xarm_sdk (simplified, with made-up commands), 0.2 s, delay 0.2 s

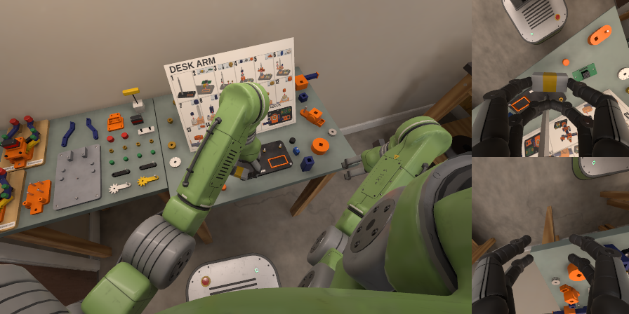R 333 -458 65, 17 -2 -98, 13 99 0, 60, tips 18 -38 146, 18 38 146, -18 38 146, -18 -38 146. L 388 -83 138, 0 1 -100, 50 86 1, 49, tips 18 31 146, 18 -34 147, -18 -4 139, -18 6 139. Base. Camera 96 -14 717, 48 -9 -87, -19 -98 0
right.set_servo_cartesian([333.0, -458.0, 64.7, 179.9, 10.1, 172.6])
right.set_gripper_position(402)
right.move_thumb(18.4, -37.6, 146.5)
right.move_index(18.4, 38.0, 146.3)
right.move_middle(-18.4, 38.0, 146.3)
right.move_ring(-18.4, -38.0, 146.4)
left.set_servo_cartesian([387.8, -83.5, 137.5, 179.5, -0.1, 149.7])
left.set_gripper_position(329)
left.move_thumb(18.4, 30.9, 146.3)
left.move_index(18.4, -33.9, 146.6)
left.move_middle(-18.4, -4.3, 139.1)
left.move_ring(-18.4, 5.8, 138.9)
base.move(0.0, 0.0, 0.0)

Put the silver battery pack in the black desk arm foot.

right.set_servo_cartesian([333.3, -458.2, 64.2, 179.9, 10.1, 172.6])
right.set_gripper_position(405)
right.move_thumb(18.4, -37.8, 146.5)
right.move_index(18.4, 37.5, 146.4)
right.move_middle(-18.4, 37.5, 146.4)
right.move_ring(-18.4, -38.4, 146.5)
left.set_servo_cartesian([391.8, -170.0, 133.4, 179.9, 0.1, 183.1])
left.set_gripper_position(230)
left.move_thumb(18.4, -6.7, 130.4)
left.move_index(18.4, 19.2, 120.6)
left.move_middle(-18.4, 15.6, 127.1)
left.move_ring(-18.4, -14.1, 127.2)
